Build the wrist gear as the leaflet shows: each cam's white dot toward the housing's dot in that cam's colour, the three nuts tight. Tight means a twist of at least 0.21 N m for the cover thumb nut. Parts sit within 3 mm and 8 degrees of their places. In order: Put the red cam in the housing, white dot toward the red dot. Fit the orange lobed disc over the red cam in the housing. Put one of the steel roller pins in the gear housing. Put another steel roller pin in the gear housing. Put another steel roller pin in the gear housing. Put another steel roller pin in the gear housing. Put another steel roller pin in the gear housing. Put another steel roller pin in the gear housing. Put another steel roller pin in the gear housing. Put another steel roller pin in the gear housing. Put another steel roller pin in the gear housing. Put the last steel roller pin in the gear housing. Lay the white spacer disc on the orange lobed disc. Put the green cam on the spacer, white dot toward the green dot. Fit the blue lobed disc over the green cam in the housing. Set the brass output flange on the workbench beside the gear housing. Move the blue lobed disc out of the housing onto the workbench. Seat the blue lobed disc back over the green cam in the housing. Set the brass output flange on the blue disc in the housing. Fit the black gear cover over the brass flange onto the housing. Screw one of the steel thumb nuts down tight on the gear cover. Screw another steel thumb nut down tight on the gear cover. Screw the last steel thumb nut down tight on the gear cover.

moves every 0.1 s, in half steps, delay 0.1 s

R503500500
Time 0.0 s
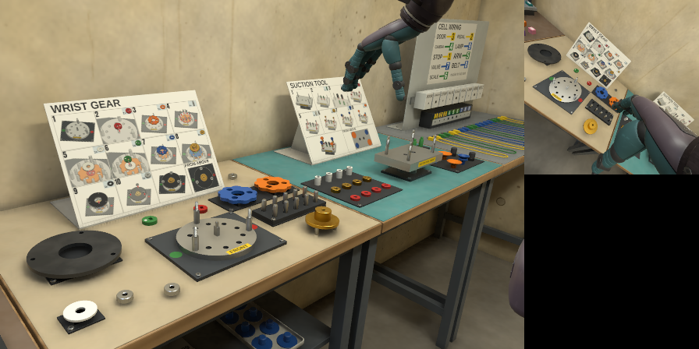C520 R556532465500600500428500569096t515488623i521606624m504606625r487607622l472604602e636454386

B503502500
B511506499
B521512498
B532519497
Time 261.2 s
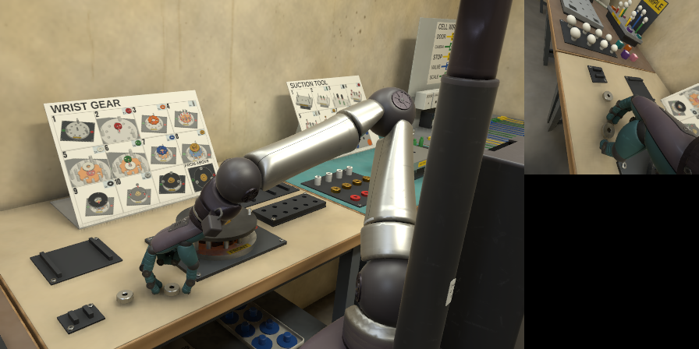C520 R467617422500600500400500504035t515522624i523572625m507572626r490540567l479539560e567543470

Rt500504500i500495500m500494500
Rt500504500i500495500m500494500
Rt500504500i500495500m500494500
Rt500502500i500495500m500494500
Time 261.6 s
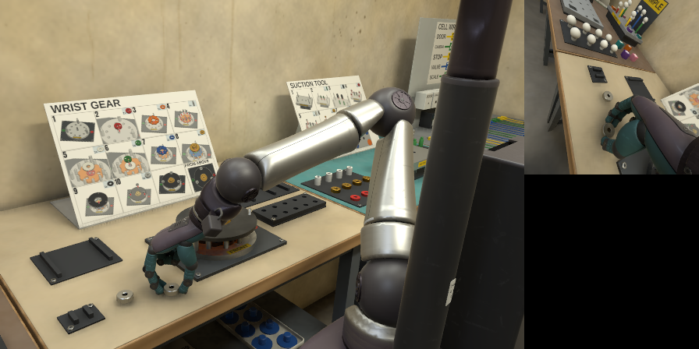C520 R467617422500600500400500504024t515526625i523566625m507564626r490540567l479539560e567543470

Ri500499500m500498499
Rt500507498i500498499m500496498r500500499l500500499
Rt501514496i499496498m499495497r500500497l501500497
Rt501516495i499494498m499493497
Rt501515496r500500497
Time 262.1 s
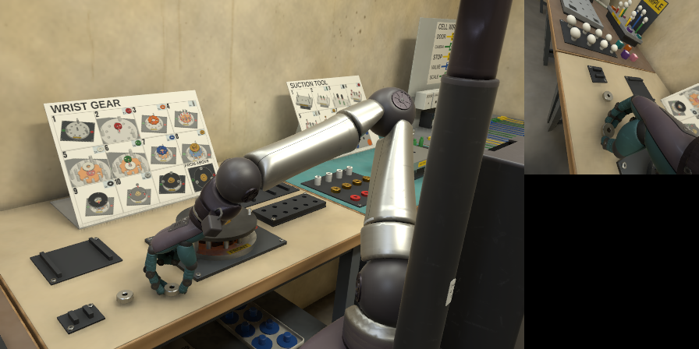C520 R467617422500600500400500504021t515527624i524564625m507563626r490540565l479539559e567543470

Ri499493498m500492496r500500497l501500497
Rm500492497r500500497
Rr500500497
Rr500500497l500500498
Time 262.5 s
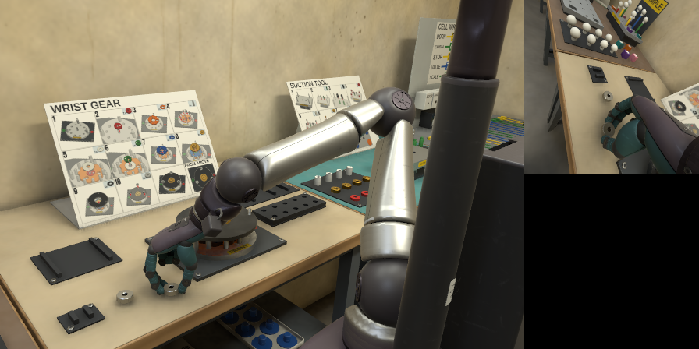C520 R467617422500600500400500504020t516528624i524564625m506563625r490540562l480539555e567543470

hold
R503488500r500501497l500500498
R503472500
R504450507
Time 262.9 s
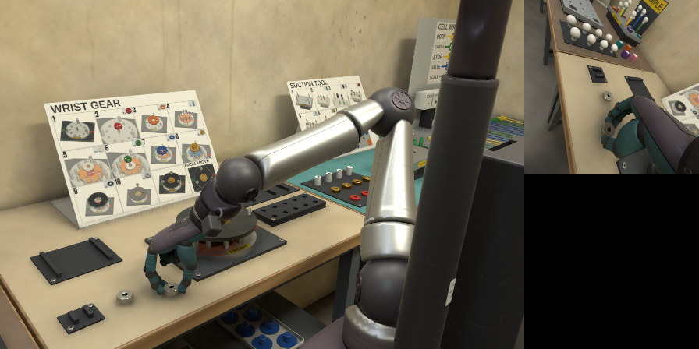C520 R467617422500600500400500504020t516528624i524564625m506563626r490540559l479539553e567543470

R504430518t500514496r499501499l500501499e523518514
R510426544e535532524
R515432572e546546533
R518444598r500501499l500501499e553554534
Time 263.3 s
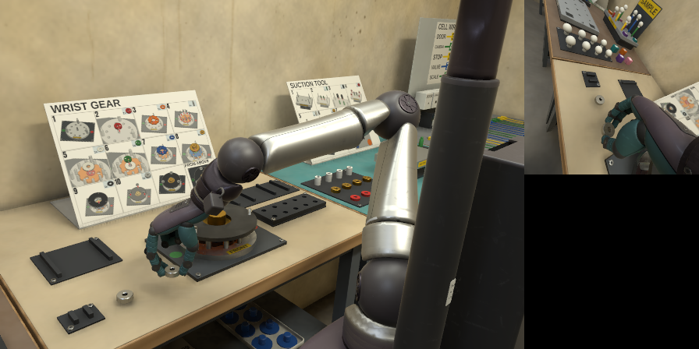C520 R467608425499600500400499505020t515528624i524564625m506563626r490541557l479540552e571546472

R520454612e555558533
R520462612e548554529
R520466603
R518478584
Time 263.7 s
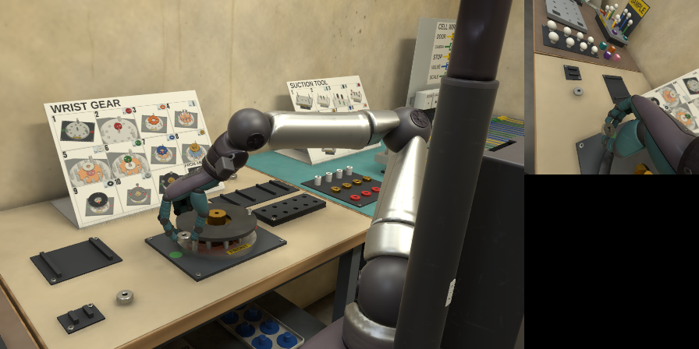C520 R470599442499600500400499505020t515528624i524564625m506563626r490542556l478541551e580555477

R512494558
R508506534
R504506516
hold
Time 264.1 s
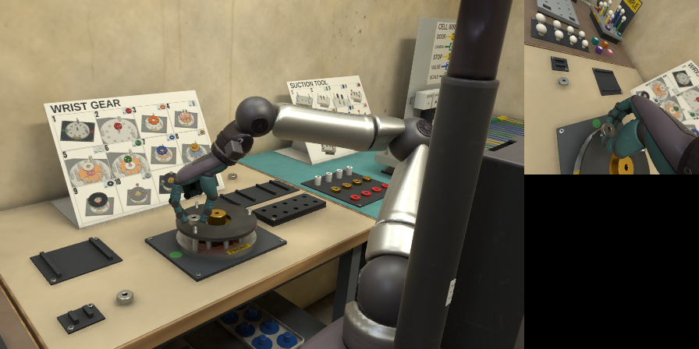C520 R472597454500600500400500504020t515528624i524564625m506563626r490542556l478541551e584560480

hold
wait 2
R503498497501500501500
R504498496501500504500
R504500496
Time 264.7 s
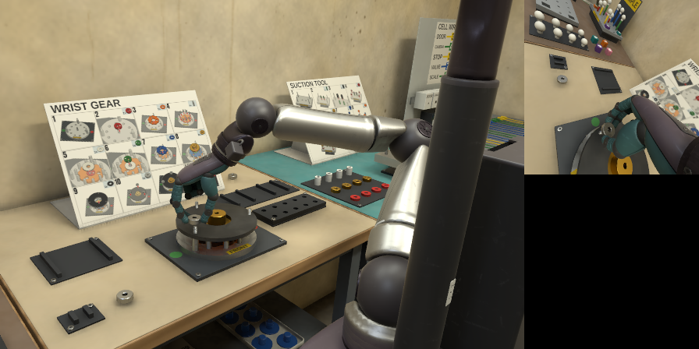C520 R472598454500600500400500505020t515528624i524564625m506563626r490542556l478541551e585560480

R504502496
R503506497
R501508499
R501510499
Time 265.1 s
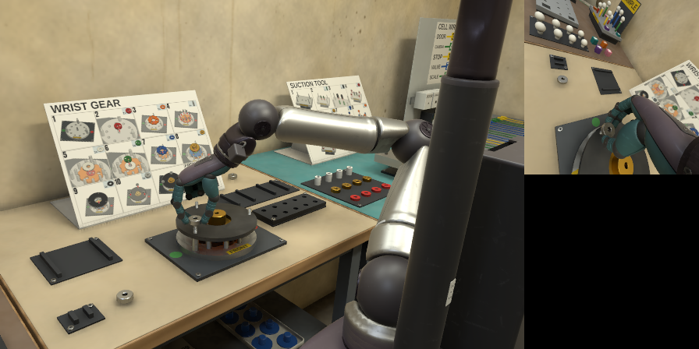C520 R473598454498600501400498504020t515528624i524564625m506563626r490542556l478541551e586561480

R501510499
R501508499
R501508499
R501508499
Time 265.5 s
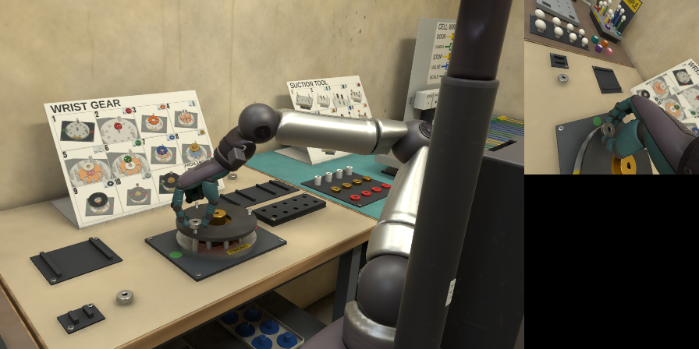C520 R473600454498600501400498504020t515528624i524564625m506563626r490542556l478541551e586561480

R501508499
R501506499
hold
hold
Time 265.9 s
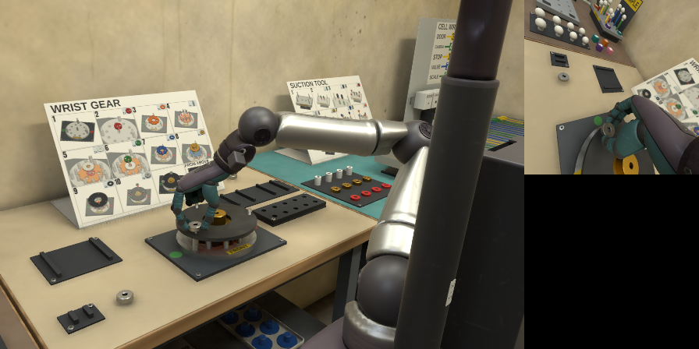C520 R473601454498600501400498504020t515528624i524564625m506563626r490542556l478541551e586561480

R501498499500500497500t499509498i499495499m500494498r500501500l500501500
R500496497499500496500t500503500i500499500m500498500r500501500l500501500
Rt500499500i500501500m500501500r500499500l500499500
R500498494t500497500i500503500m500503500r500499500l500499500
R500498472t500496500i500505500m500505500e490492498
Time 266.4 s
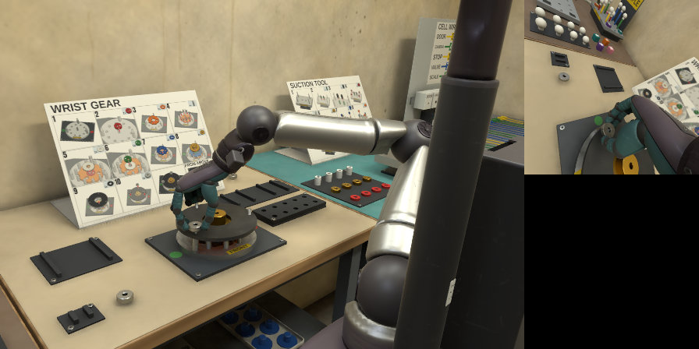C520 R473601454500600500400500505022t515527625i524565625m506563626r490543556l478542551e585561480

R503498449m500504500e489484494
R522498451t500499500i500502500
R537500472m500503500r500500502l501500501
R531500514m500503499r500500504l501500503
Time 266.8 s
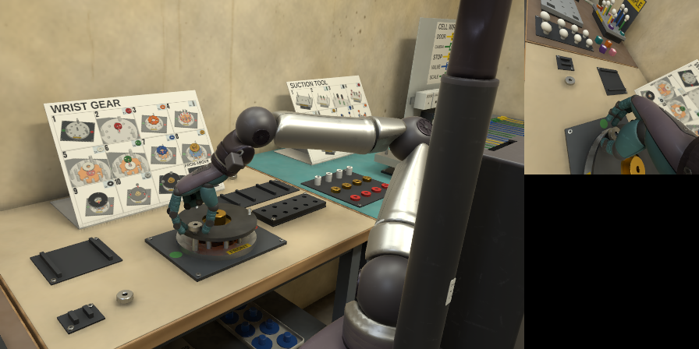C520 R473601448500600500400500504030t515524624i524570625m506568626r490542556l478541551e584559479

R514500551i500501500m500502499r500499503l501499503
R508500576t500499500l500499502
R508500585m498493498r500500502l500500502e517536514
R477500559m498489498r500500502l500500502e479516515
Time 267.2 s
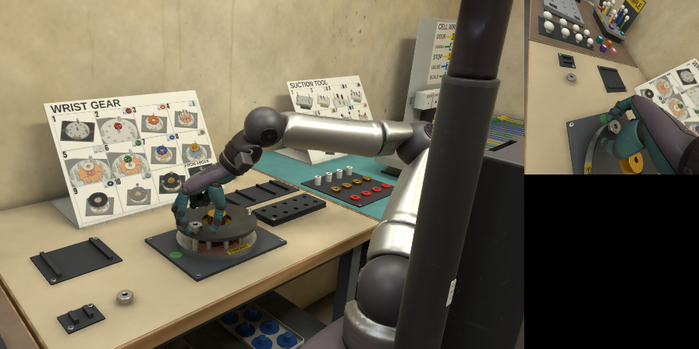C520 R476601452499600500400499504037t515524624i524572626m508579627r490541560l479540554e588562480

R439500523i498490499e436490515
R439500481501500499500i499491499m500499500r500500502l500500502
R466500454i500498500m501501501r500500502l501499502
R488500439r500499503l501499503
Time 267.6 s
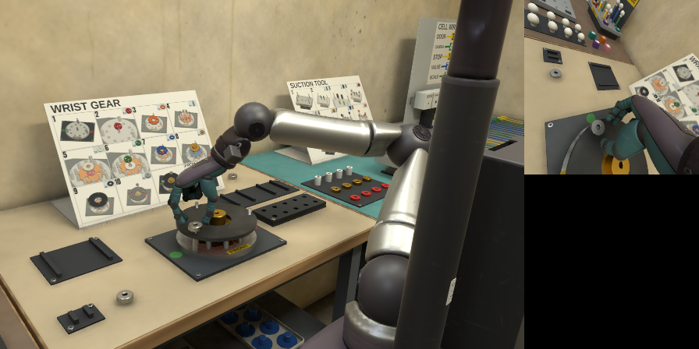C520 R470601459500600499400500504031t515523624i524569625m506569625r490541562l478540556e582563482

R496498433t504502500i500502500m500501500r500500502l500500502
R529498438t509506500r500500502l500500501e517488486
R564500459t511512500e557512489
R564500505
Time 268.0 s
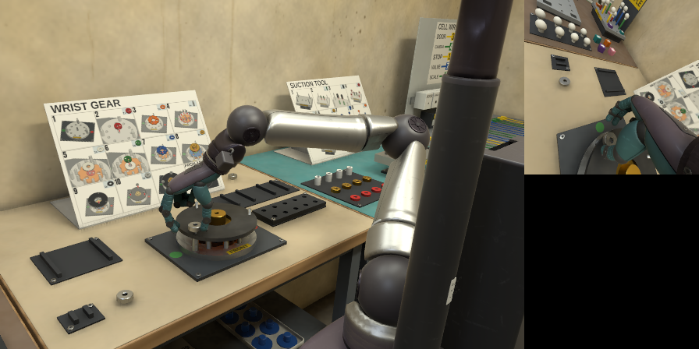C520 R469601450500600500400500504037t513518625i524570625m506570625r490541565l478539559e580558480

R536500546t500501500
R515500572t498499500m500499500
R509502584m499493499l500500501
R478502558m499489498
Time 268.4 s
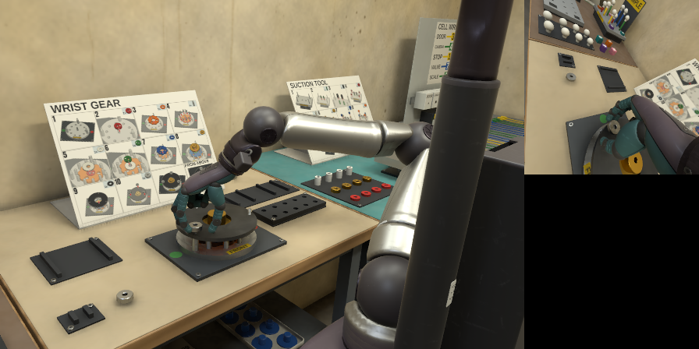C520 R476601452499600500400499503036t516524624i524572625m507579627r490541565l479539559e588563480

R440502522i498490499e439490515
R439500481i499492499m500499500
R466500454i500498500m500502500
R488498439i500501500
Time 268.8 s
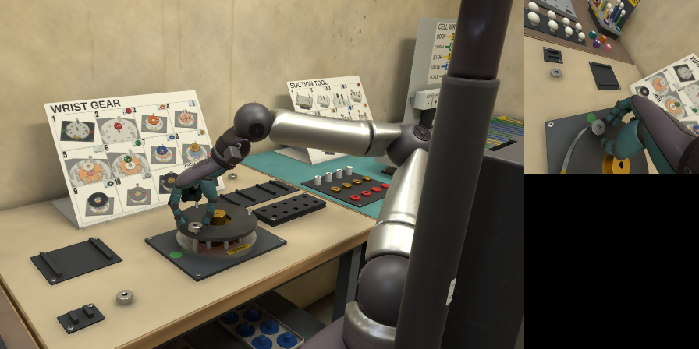C520 R470602459500600500400500504030t515524624i524569625m506568625r490541566l478539560e582563482

R496498433
R529498438t509505500e516488487
R563500458t511512499e557510489
R562500503t506509499e562528498
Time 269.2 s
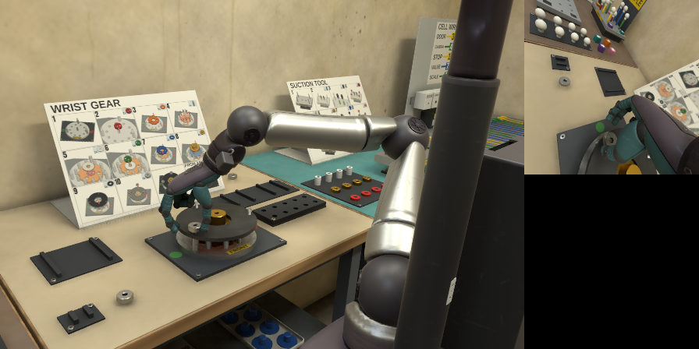C520 R469601450500600500400500504038t512518625i524570625m506570625r490541566l478539560e580559480

R536500546t500502500
R516500574t498499500
R509502584m498493499
R477502559t499498500m498489498
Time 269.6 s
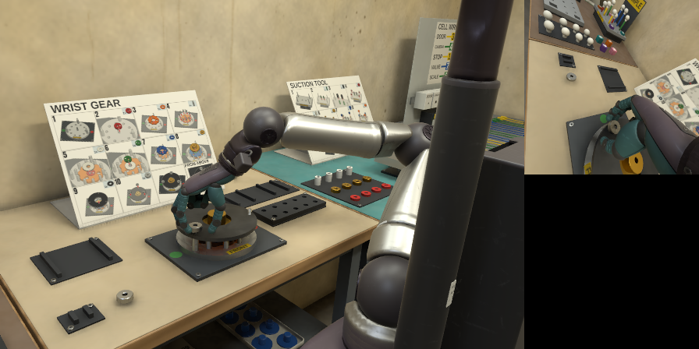C520 R476601452499600500400499504035t516525624i524572625m508579627r490541566l478539560e588563480

R440502525i498490499e439490515
R441500482i498492499m500499500
R466498454i500498500m500502500
R488498439i500501500
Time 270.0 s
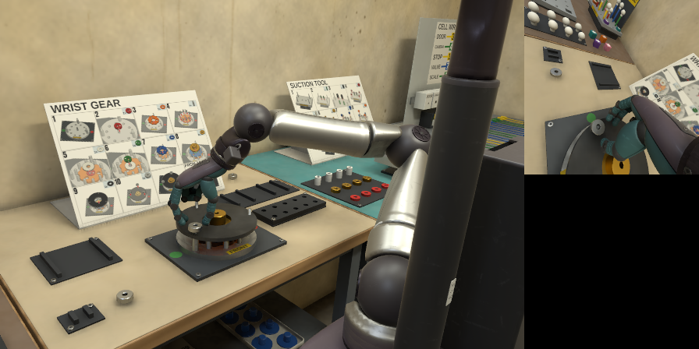C520 R470602459500600500400500504031t515523624i524569625m506568625r490541566l478539560e582563483

R495498432
R529500438t509506500e516488487
R563498458t511512500e557510489
R564500505t505508500
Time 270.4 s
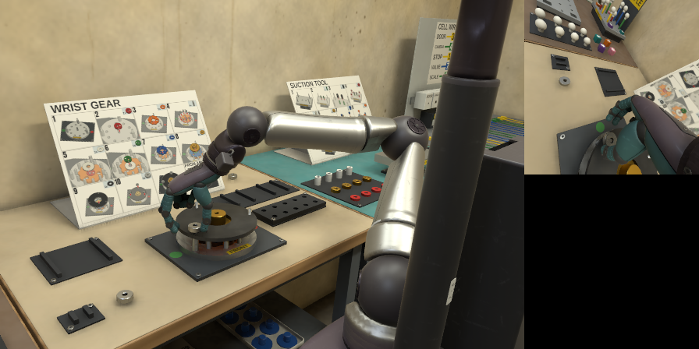C520 R469602450500600500400500504038t513517624i524570625m506570625r490541566l478539560e580559480

R536500546t500501500
R516500571t498499500
R511502582m499492499
R477502559m499489498e481514515
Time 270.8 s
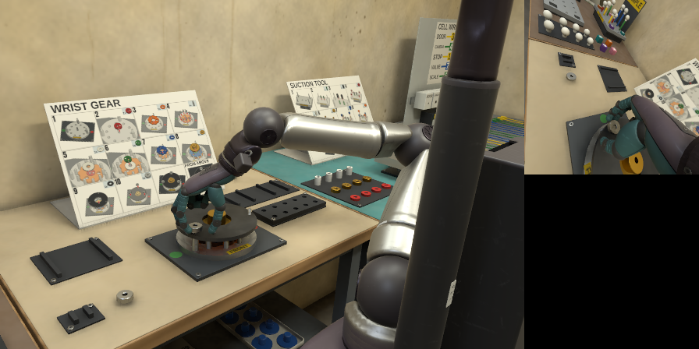C520 R476601452499600500400499504036t516524624i524572625m507579626r490541566l478539560e588563480

R440502525i498490499e439492515
R439500481i498491499m500499500e435476508
R466500454i500498500m500502501e460472497
R488498439i500501500e476472490
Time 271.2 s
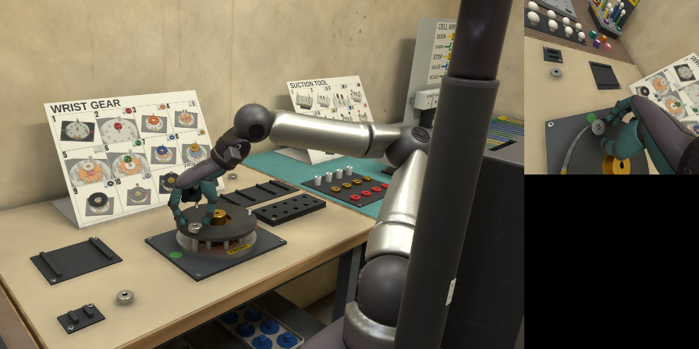C520 R470602459500600500400500504030t515524624i524569625m506568625r490541566l478539560e582564483

R496498433
R529498438t509505500
R563498458t511511500
R562500503t505508500
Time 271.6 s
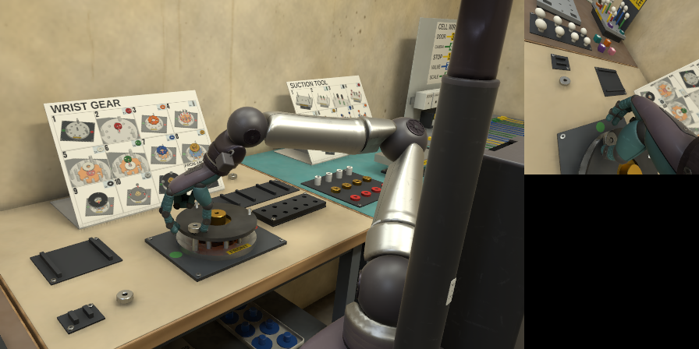C520 R469602450500600500400500504037t513518625i524570625m506570626r490541566l478539560e580560481

R536500546t500502500e541534507
R515500572t498499500e525540514
R509502584m499493498e521540516
R477502559m499489497e483514514
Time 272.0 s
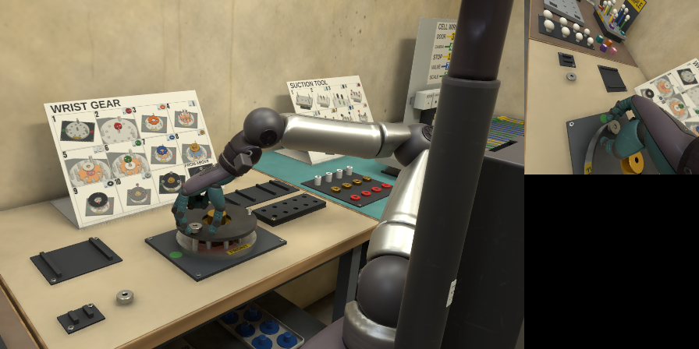C520 R476602452499600500400499504036t516525624i524572625m507579627r490541566l478539560e588564481

R440502525i498490499e440488514
R439500481i499492499m500499500
R466500454i500498500m500502501
R488498439i500501500
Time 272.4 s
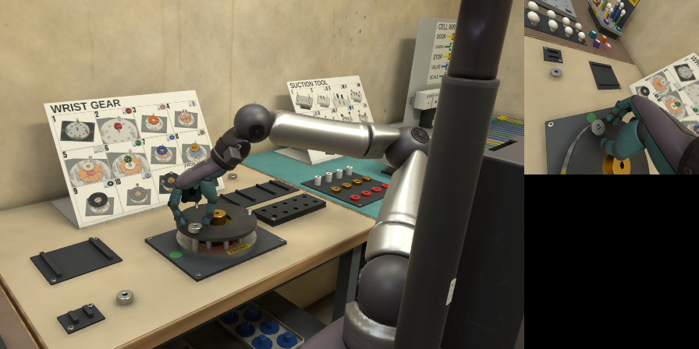C520 R470602459500600500400500504031t515523624i524569625m506568624r490541566l478539560e582564483

R493498433t504502500
R509498443t509505500
R526500466t512512500e520502494
R531500509t506511499
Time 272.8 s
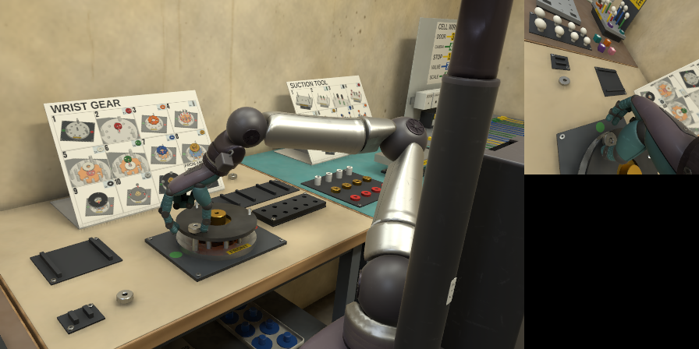C520 R469602450500600500400500504039t512516625i524570625m506570625r490541566l478539560e579559481

R524500536t500502500
R511498537t498499500
hold
hold
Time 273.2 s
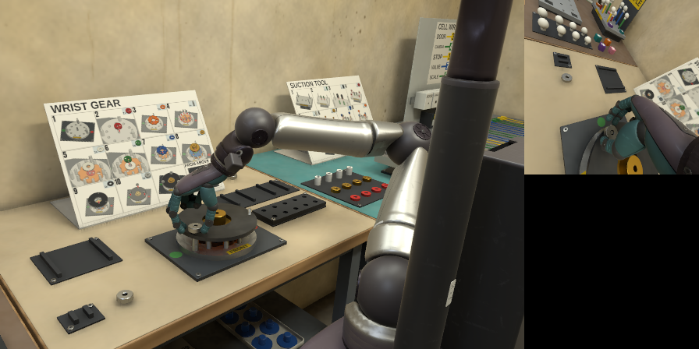C520 R472602453500600500400500504030t517525624i524570625m506570625r490541566l478539560e584563481

Rt499499500
hold
hold
R502498473
R505498451
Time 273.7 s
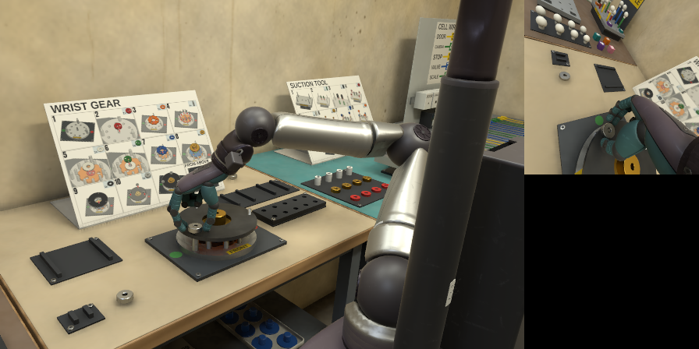C520 R472602454500600500400500504032t515523624i524570625m506570625r490541566l478539560e584563482

R522500448
R538500471
R531500514e532522505
R514500551e521532513
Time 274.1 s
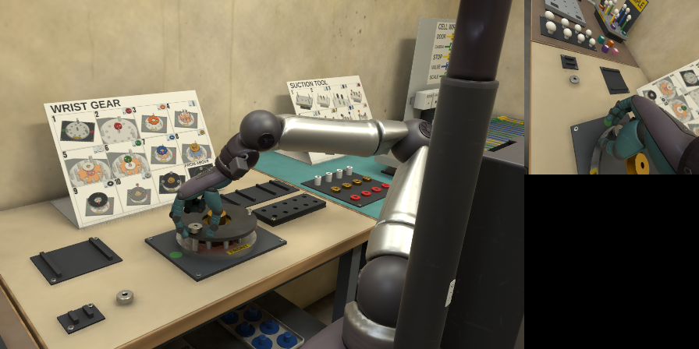C520 R476602447500600500400500504032t515523624i524570625m506571626r490541566l478539560e585560480

R508500576e518538516
R508500585m498492498e520536514
R477500559m498489497e483512514
R440502525i498490499e440488514
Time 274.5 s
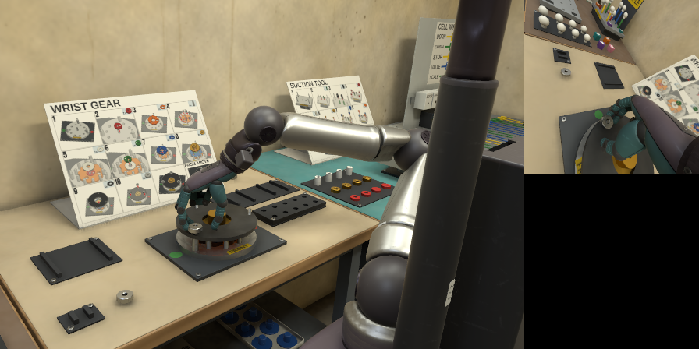C520 R476602458500600500400500504037t515523624i525579626m506571625r490541566l478539560e588566482

R439500481i499492499m500499500
R466500454i500498500m500501501
R488498439m500502501
R496498433i500501500
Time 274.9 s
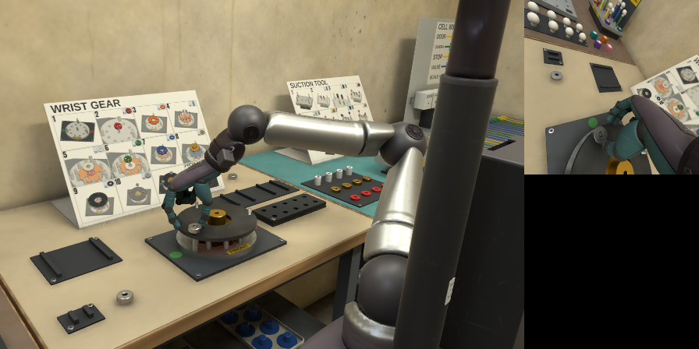C520 R469602456501600500400501504033t509521624i524569625m506569625r490541566l478539560e581563483

R529498438t509505500i500501500e516488487
R563500458t511511500e554510489
R562500503t506509499
R535500544t500502500
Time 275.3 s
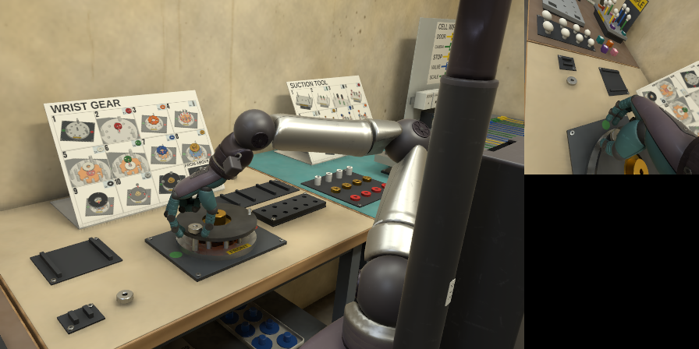C520 R474602448500600500400500504032t517523624i524570625m506570625r490541566l478539560e582561481

R515500572t498499500
R509502584m499492498
R478502558m499489497e483516514
R442502523i497490499m500495499e439492515
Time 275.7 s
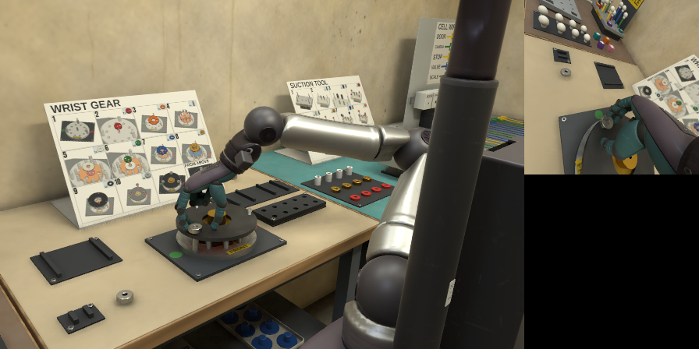C520 R476602458500600500400500504036t516524624i526579626m506571625r490541566l478539560e588566482

R439500481i498492499m500500501
R466498454i500498500m500502501
R488498439i500501500
R496498433
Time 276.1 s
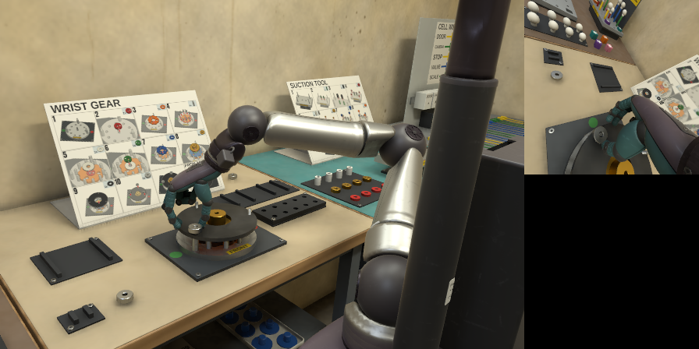C520 R469602456501600500400501504034t510520624i523569625m506570626r490541566l478539560e580564483

R527498439t509505500i500501500e514488489
R563498458t511512500e554510489
R562500503t505508500
R536500546t500502500
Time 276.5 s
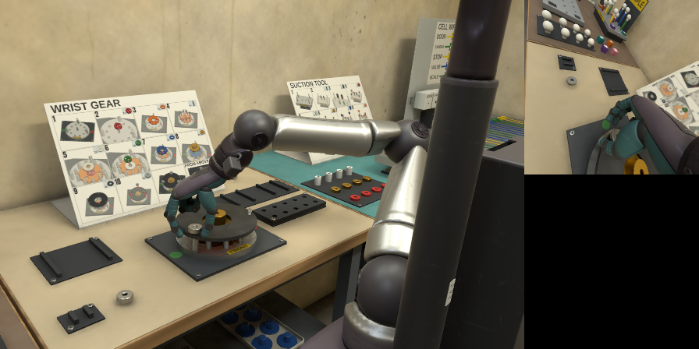C520 R474602448500600500400500504032t517524624i523570625m506570625r490541566l478539560e582561481

R515500572t498499500
R513500585m498493498
R498500561m498489498
R477500528t499499500i498490499e476502510
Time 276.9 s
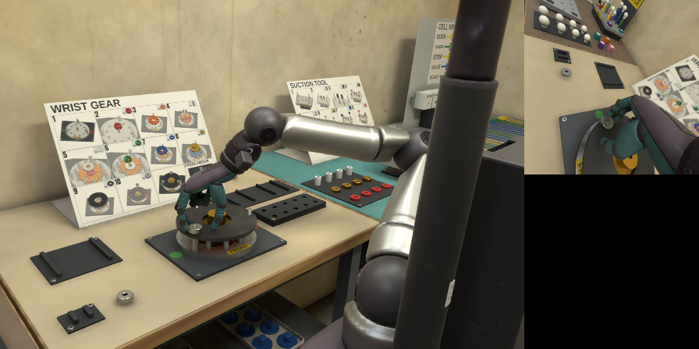C520 R476602458500600500400500504037t516524624i525580626m506572625r490541566l478539560e588566482

R470500481i499490499m500499500
R476500453i500497500m501502500
R490500456i500501500
hold
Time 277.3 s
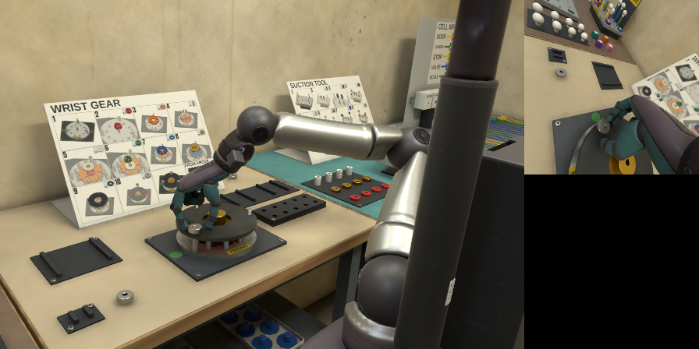C520 R473602456500600500400500504031t515523624i524568625m506570625r490541566l478539560e585565483

hold
hold
R501498499
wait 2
Rt500505500i500496500m500495500
hold
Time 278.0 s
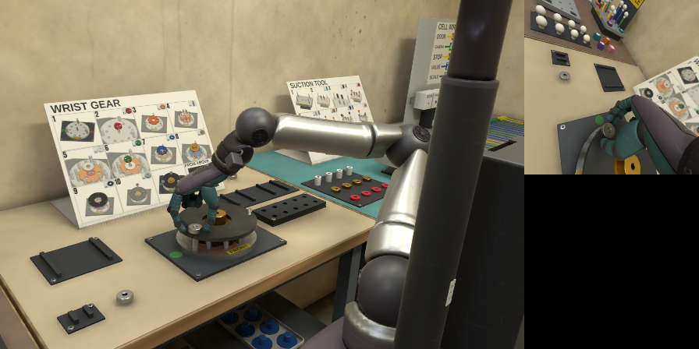C520 R472602454500600500400500504032t515523624i524570625m507570625r490541566l478539560e584564482

Rt500505500i500496500
Rt500500499i500496500m500495500
Rt500500499i500496500m500495500
Ri500496500m500498500
Rt500501500i499500500
Rt501516496i499494498m499493497r500500499l501500499
